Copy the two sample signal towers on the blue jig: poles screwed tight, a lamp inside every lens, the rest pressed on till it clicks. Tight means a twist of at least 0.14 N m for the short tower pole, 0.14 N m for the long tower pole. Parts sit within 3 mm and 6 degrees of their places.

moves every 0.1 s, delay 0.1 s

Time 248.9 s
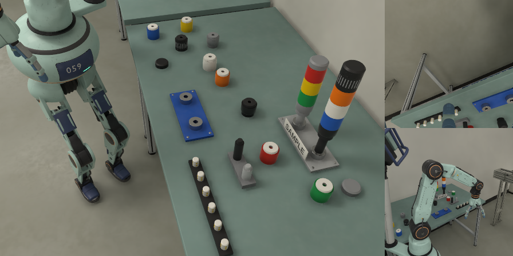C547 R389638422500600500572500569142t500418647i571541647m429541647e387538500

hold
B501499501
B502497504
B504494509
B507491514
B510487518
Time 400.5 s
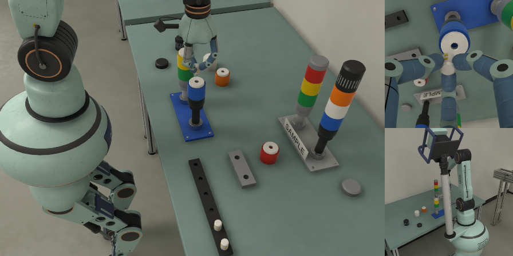C547 R502643434500600499551500586011t500485644i511506643m490506643e428534431

hold
hold
hold
R501509501
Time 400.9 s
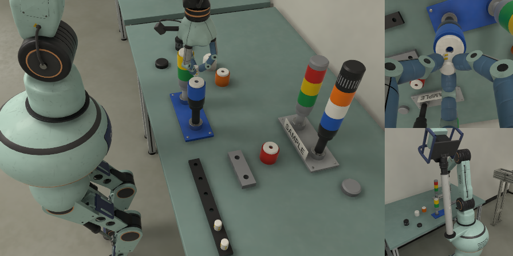C547 R502645435500600500551500586011t500485644i511506643m490506643e429534431

R502517502
R502515502
R501509501
R500506500
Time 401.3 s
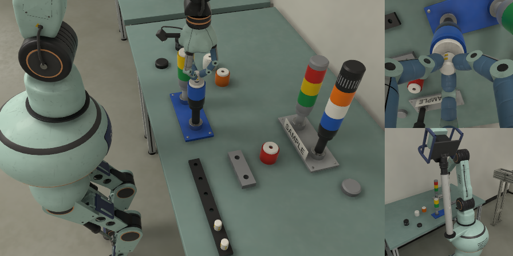C547 R502650436500600500551500586011t500485644i511506643m490506643e433535431

R500504500
hold
R500502500
hold
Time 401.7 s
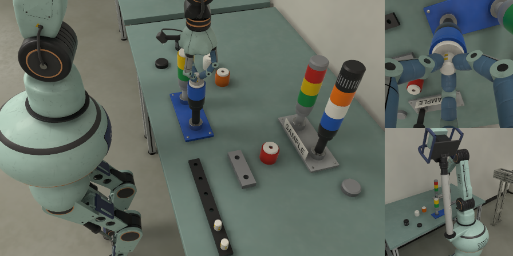C547 R502651436500600500551500586011t500485643i511506643m490506643e434535431

hold
R501501500t500519489i476486481m524486481
Rt500507497i491495495m509495495
R501500500t500499500i501500500m499500500
R500498500t500497500i502501500m498501500
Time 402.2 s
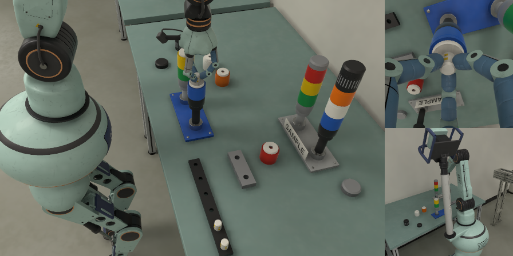C547 R503651436500600500551500586012t500485644i512507644m489506643e434535431

R500491500t500495500i504502500m496502500
R499483502t500480502i518511502m482511502
R501477511t500478502i521513502m478513502
R503475522t500484502i516510502m483510502
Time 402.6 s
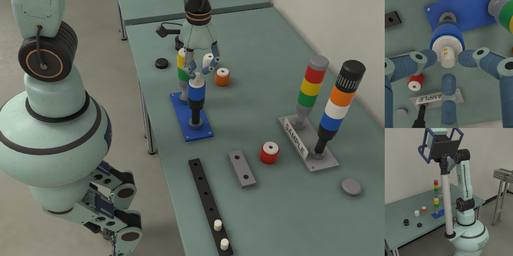C547 R502646437500600500551500586037t500471645i522513645m479512645e431535431

R506482535
R509493545
R511501551
R510506554i501500500
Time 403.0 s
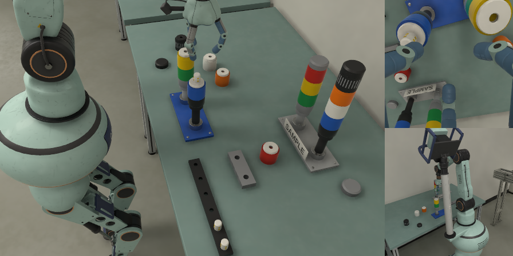C547 R506640453500600500551500586062t500460647i534520646m466519646e431535432

R510510553
R510513551
R509515550
R508518549
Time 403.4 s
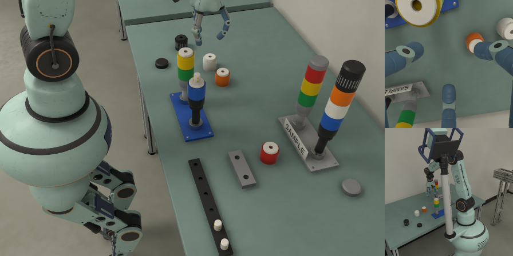C547 R510644476500600499551501586063t500460647i534520646m466520646e442538439

R508522548
R508526546
R508529545
R509531542
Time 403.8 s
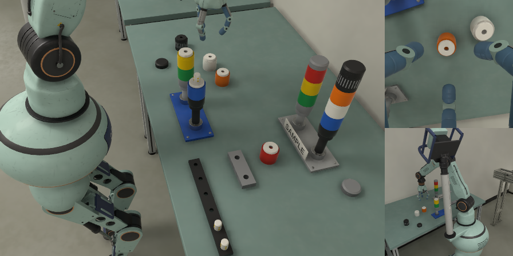C547 R513656499500600499551501586063t500460647i534520646m466520646e455547454

R509536537
R508541531
R505543523
R501540514
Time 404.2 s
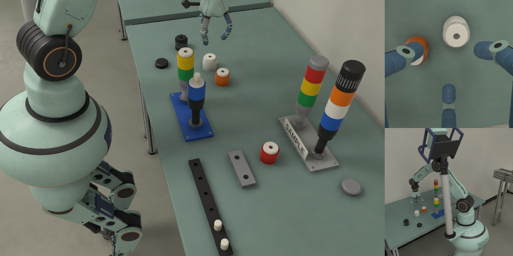C547 R516670512500600499551501586063t500460647i534520646m466520646e462556463

R499532506
R500522502
R500512500
hold
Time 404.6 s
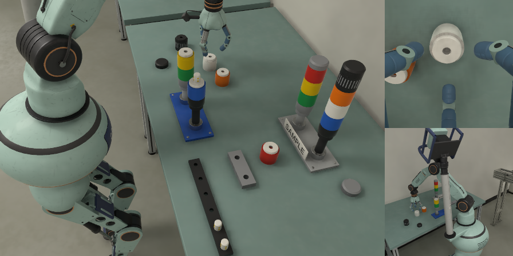C547 R516682515500600500551500586063t500460647i534520646m466520646e467563469

hold
hold
R500510498
R500520497
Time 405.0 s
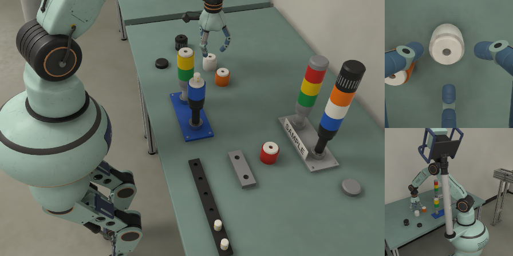C547 R516683515500600500551499586063t500460647i534520646m466520646e468563469

R501525497
R501524498
R501521499
R500515500
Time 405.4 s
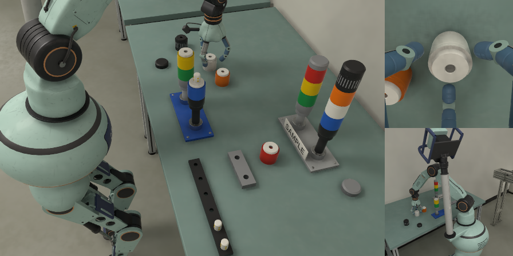C547 R516693513500600500551500586063t500460647i534520646m466520646e471568472

R500508501
hold
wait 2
Rt500505500i496498500m504498500
hold
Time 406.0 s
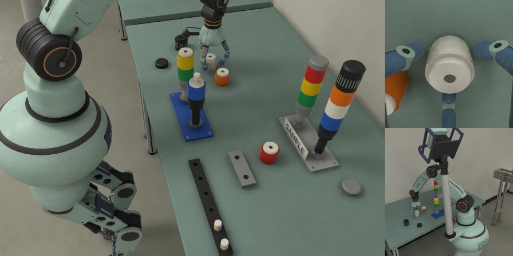C547 R516696514500600500551500586063t500460647i534520646m466520646e473571473

Rt500505500i496498500
Rt500505500i496498500m503498500
Rt500505500i496498500m503498500
Rt500505500i496498500m503498500
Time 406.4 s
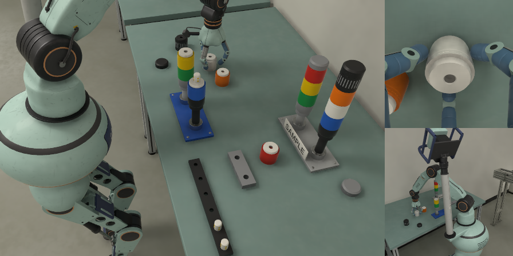C547 R516696514500600500551500586052t500467647i530517646m470517646e473571473

Rt500501500i499500501m503498501
Rt500499500i501500500m503498501
R500495499m504498501
R499487499m505497500
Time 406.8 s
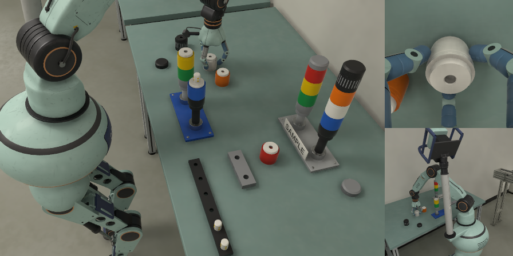C547 R516696514500600500551500586048t500469647i529517647m474515647e472571473

R500475494m505497500
R501462486t500507498i493496498m508495497
R503456477t500520493i476486490m522487488
R504456470t500531485i462479478m535480475
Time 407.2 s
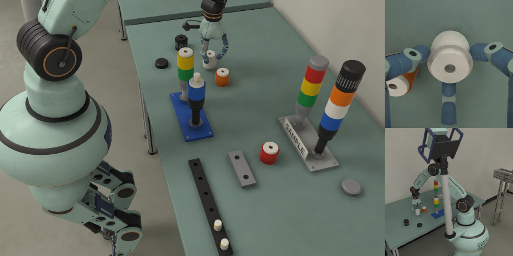C547 R517686511500600501551499586046t500468647i530517647m477513647e469564468

R504459466t500534482i459477472m538478470
R502462463i460477473
R501465461t500532483i461476473
R500467460
